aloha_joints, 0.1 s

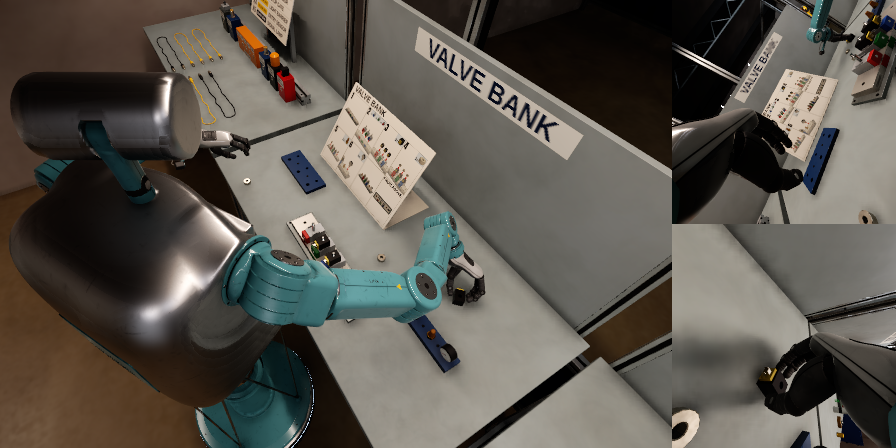R joints 47 40 -52 56 20 -96 78, 441 -523 29, -44 -11 -89, 24 -97 0, 36, tips 15 22 125, 24 72 125, 6 72 126. L joints 6 48 -7 111 80 -42 -53, 480 259 173, 50 -19 -84, -45 78 -44, 35, tips 15 -22 124, 24 -71 125, 7 -72 126. Torso joints 410. Base. Camera -153 -455 977, 53 30 -79, 50 -87 0
[0.107, 0.836, -0.120, 1.943, 1.398, -0.730, -0.926, 0.36, 0.015, -0.022, 0.124, 0.024, -0.071, 0.125, 0.007, -0.072, 0.126, 0.820, 0.704, -0.903, 0.985, 0.346, -1.682, 1.370, 0.37, 0.015, 0.022, 0.125, 0.024, 0.072, 0.125, 0.006, 0.072, 0.126, 0.410, 0.000, 0.000, 0.000]

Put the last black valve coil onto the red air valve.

[0.107, 0.837, -0.120, 1.943, 1.398, -0.730, -0.926, 0.36, 0.015, -0.022, 0.124, 0.024, -0.071, 0.125, 0.007, -0.072, 0.126, 0.813, 0.704, -0.902, 0.985, 0.344, -1.676, 1.375, 0.27, 0.015, 0.026, 0.125, 0.024, 0.067, 0.125, 0.006, 0.066, 0.125, 0.410, 0.000, 0.000, 0.000]
